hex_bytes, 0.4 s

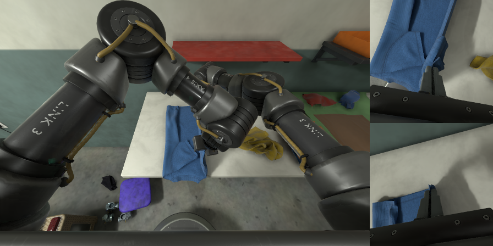R 71 522 648, -2 85 53, 100 1 2, 2. L 81 471 286, -5 92 38, 99 -1 15, 2. Base. Head 0 49. Camera 1391, 0 75 66, 100 0 0

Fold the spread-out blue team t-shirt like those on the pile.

7D270A840800800800FE58286158BE8FA75A52EFD8800800800800800
